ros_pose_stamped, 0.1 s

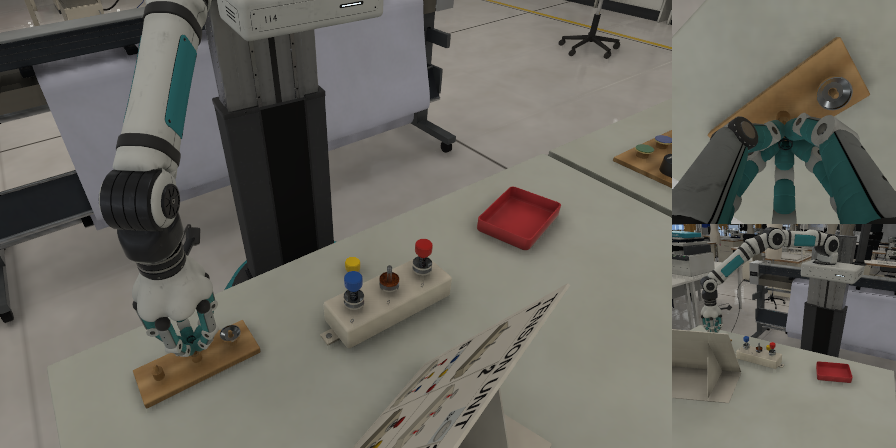R 647 -384 59, 0 0 -100, 100 10 0, 8, tips 0 -11 147, 12 -4 147, 8 10 147, -6 9 148, -10 -3 147. Camera 1174 -367 628, -73 31 -61, 43 90 -5
pose: {position: {x: 0.6466, y: -0.3839, z: 0.0590}, orientation: {x: -0.673, y: -0.740, z: -0.001, w: 0.002}}
gripper: {position: 0.0077}
thumb: {thumb_x: 0.0000, thumb_y: -0.0115, thumb_z: 0.1472}
index: {index_x: 0.0124, index_y: -0.0037, index_z: 0.1466}
middle: {middle_x: 0.0077, middle_y: 0.0103, middle_z: 0.1467}
ring: {ring_x: -0.0062, ring_y: 0.0094, ring_z: 0.1475}
little: {little_x: -0.0098, little_y: -0.0031, little_z: 0.1469}

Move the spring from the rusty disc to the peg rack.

pose: {position: {x: 0.6464, y: -0.3846, z: 0.0572}, orientation: {x: -0.673, y: -0.740, z: -0.001, w: 0.001}}
gripper: {position: 0.0000}
thumb: {thumb_x: 0.0010, thumb_y: -0.0014, thumb_z: 0.1418}
index: {index_x: -0.0006, index_y: 0.0010, index_z: 0.1387}
middle: {middle_x: 0.0006, middle_y: -0.0017, middle_z: 0.1387}
ring: {ring_x: 0.0025, ring_y: -0.0029, ring_z: 0.1394}
little: {little_x: 0.0004, little_y: 0.0018, little_z: 0.1407}
